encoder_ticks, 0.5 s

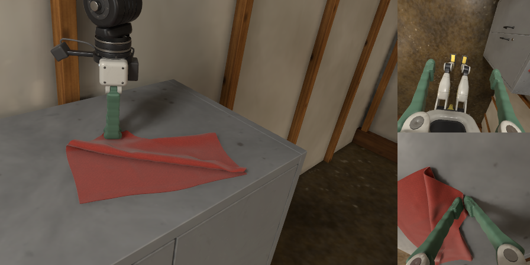R joints -28 120 16 83 -50 21 140, 492 -670 914, 0 0 -100, -52 -86 0, 4. L joints 162 -1 -108 104 -59 39 -161, 432 -22 1164, 0 0 -100, 0 -100 0, 124. Torso joints 462. Camera 841 -125 1294, -65 -58 -50, -71 69 12
1731,3408,2235,2988,1478,2292,3639,4,3890,2037,817,3236,1376,2489,215,124,462

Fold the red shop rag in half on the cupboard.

1756,3407,2231,2997,1460,2293,3641,0,3890,2038,817,3237,1376,2489,216,124,462
